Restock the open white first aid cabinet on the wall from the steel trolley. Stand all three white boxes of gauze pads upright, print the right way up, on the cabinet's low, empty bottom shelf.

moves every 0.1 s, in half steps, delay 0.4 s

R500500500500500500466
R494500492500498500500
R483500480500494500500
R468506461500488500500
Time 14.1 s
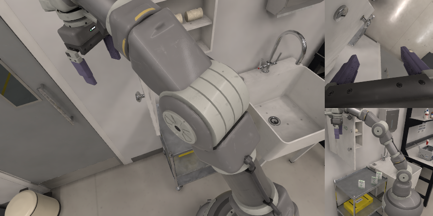C553 R455574340500600500455500411094e510550286

R454516444503484500500
R450538433502480496500
R456566428501480492500
R474596431501480486500
R492622437503480485500
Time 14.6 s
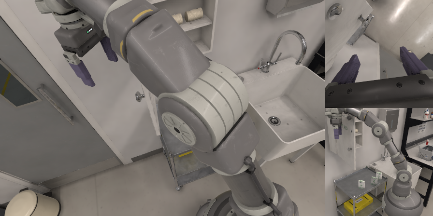C553 R453574338500600500457500410080e510550285

R505636444506480485500
R513642450507480486500
R517644455510478490500
R518646456511476491500
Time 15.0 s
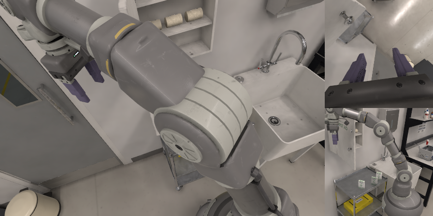C553 R446583327504600501467502406060e509547279

R520644455513474494500
R523640455513470497500
R524638454514468501500
R526638453511466504500
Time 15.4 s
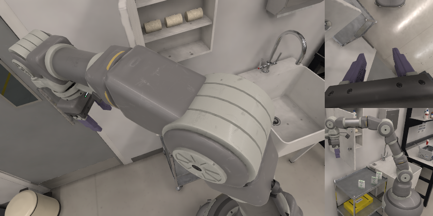C553 R447605319512599505478508403060e512544273

R529640450509464505500
R533640452506464508500
R537642454502466509500
R540642454499468511500
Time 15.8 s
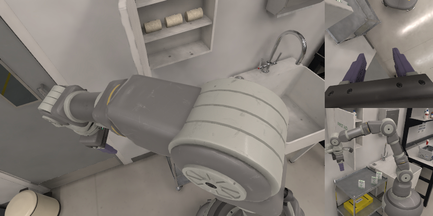C553 R449625314513598513491515402060e514542269

R547642459493472514500
R553638464489476515500
R559636477484482516500
R562634487483488517500
